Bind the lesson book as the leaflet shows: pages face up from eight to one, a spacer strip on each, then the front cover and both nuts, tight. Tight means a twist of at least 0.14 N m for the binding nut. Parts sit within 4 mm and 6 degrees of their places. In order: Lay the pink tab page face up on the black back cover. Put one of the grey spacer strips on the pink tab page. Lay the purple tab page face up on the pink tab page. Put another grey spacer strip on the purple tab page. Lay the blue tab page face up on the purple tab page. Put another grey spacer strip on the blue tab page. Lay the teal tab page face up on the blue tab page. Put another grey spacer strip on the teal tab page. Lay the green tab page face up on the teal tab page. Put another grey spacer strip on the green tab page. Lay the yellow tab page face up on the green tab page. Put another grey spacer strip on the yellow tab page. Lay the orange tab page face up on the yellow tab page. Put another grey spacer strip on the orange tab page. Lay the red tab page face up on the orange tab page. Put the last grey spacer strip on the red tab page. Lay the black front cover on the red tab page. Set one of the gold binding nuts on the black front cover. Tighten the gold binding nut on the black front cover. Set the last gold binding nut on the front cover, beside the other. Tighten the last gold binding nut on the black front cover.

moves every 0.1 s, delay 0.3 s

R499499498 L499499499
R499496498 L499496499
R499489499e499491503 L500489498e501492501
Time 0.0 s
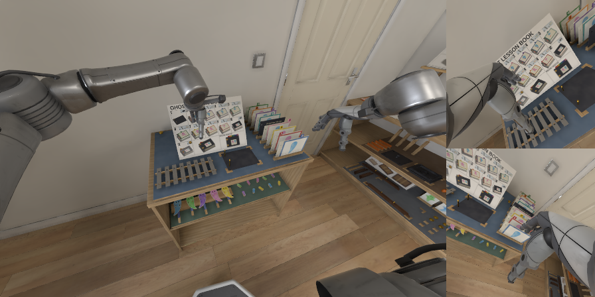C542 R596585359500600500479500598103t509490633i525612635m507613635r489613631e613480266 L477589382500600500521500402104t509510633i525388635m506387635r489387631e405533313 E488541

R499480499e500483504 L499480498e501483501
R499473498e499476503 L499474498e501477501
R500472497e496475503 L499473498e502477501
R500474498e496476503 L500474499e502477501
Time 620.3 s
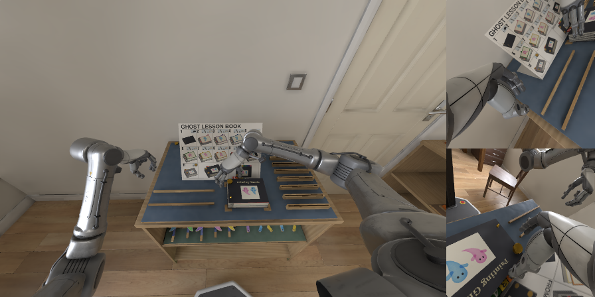C542 R509649359501600500409500458091t510498634i525605635m507606635r489543571e603592324 L416629354501600501450501413033t515474634i526425635m507425636r489457571e403631266 E488541

R500499499500489500500t501505500i500495500m500495500
R500499499500489500500t501506500i500495500m500495500
R501500499500489500500t501505500i500495500m500495500
R501500499500489500500t501505500i500495500m500495500
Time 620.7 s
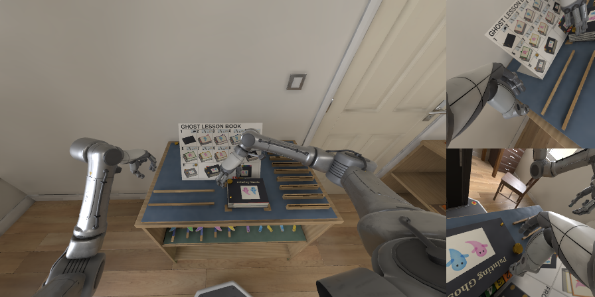C542 R509649359500600501417500444078t511505634i526598635m507600635r489543571e600592326 L416629354501600501450501413033t515474634i526425635m507425636r489457571e403631266 E488541

R500499499500490500500t501505500i500495500m500495500
R499498499500492500500t501505500i500495500m500495500
R500499499500493499500t501504500i500495500m500495500
R501500499500495499500t501504500i500495500m500495500
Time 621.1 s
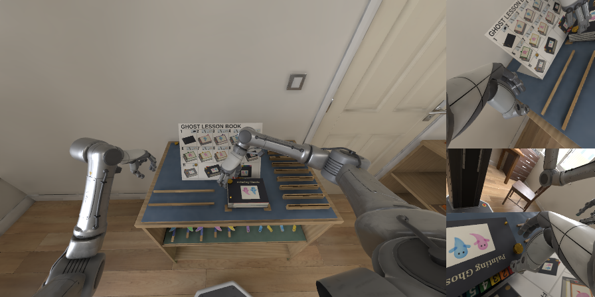C542 R509649359500600500427500432065t512511634i525592635m507593635r489543571e596591328 L416629354501600501450501413033t515474634i526425635m507425636r489457571e403631266 E488541

R500499498500496500500t501504500i500495500m500495500
Rt501504501i500495500m500495500
R500499499t500499500i500499500m500499500
Rt500507499i500496499m500496499r500500499
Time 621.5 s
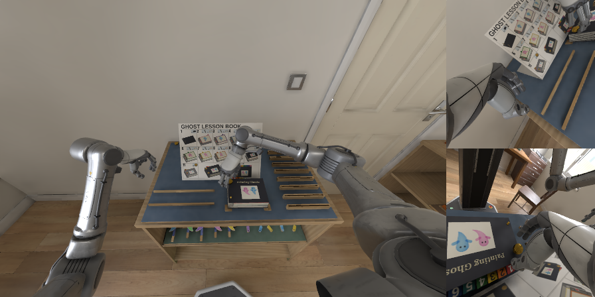C542 R509649359500600500433500425053t513516634i525585635m507587635r489543571e594590329 L416629354501600501450501413033t515474634i526425635m507425636r489457571e403631266 E488541

Rt500501500i500499500m500498500r500500501
Rt500505500i500497500m500497500r500499500
Rt500499501i500500501m500500501r500500501
Rt500503500i500498500m500498500
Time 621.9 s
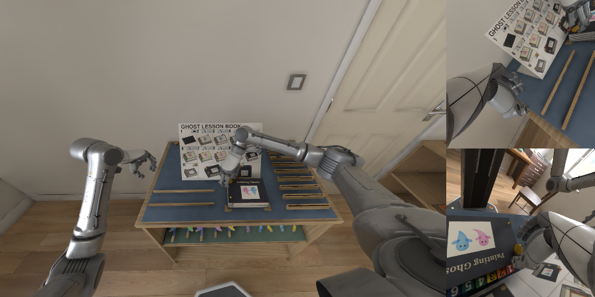C542 R509649359500600500434500425044t514521633i525581635m507582635r489543571e593590330 L416629354501600501450501413033t515474635i526425635m507425636r489457571e403631266 E488541

R500500499t500499500i500501500m500499500
R500502499
R500503499i500501500
R500503499
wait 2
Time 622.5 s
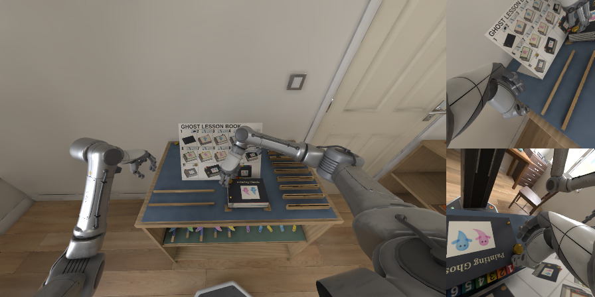C542 R509649359500600500434500425041t514522634i525580635m507580635r489543572e593591330 L416629354501600501450501413033t515474634i526425635m507425636r489457571e403631266 E488541

hold
Rt500502500i500498500m500498500
Rt501505500i500495500m500495500
Ri500495500m500495500
Rt501504500i500495500m500495500
Rt501503500i500495500m500495500
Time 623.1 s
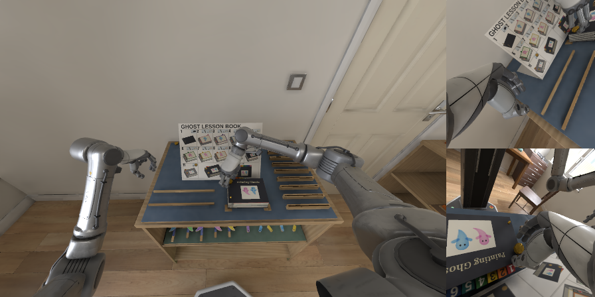C542 R509650359500600500434500425042t514522634i525580635m507580635r489543572e593591329 L416629354501600501450501413033t515474634i526425635m507425636r489457571e403631266 E488541

Rt501503500i500495500m500495500
Rt501503500i500495500m500495500
Rt501503500i500495500m500495500
Rt501503500i500495500m500495500
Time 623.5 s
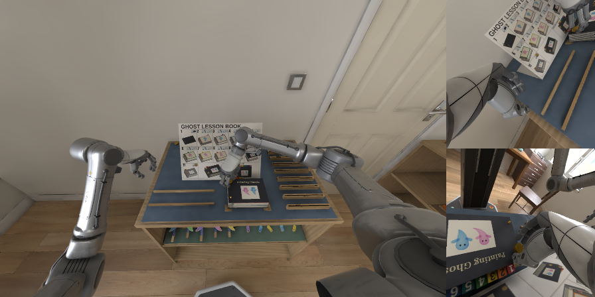C542 R509650359500600500434500425030t515527634i525573635m507573635r489543572e593591329 L416629354501600501450501413033t515474634i526425635m507425636r489457571e403631266 E488541

Rt501504500i500495500m500500499
Rt500499500i500495500m500500499
Ri500494500
R500500499t500505499i500498499m500497499r500500499
